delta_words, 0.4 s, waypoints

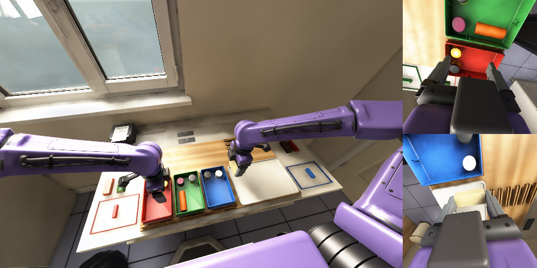R 148 521 296, -1 100 0, -21 0 98, 67. L -153 522 204, 0 100 0, 22 0 -98, 86. Base. Camera 636, 0 73 68, 100 0 0

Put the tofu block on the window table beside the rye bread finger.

R right 153 down 12 away 90 tipright 1 close 5 L right 73 up 5 near 18 tipaway 0 B500500500
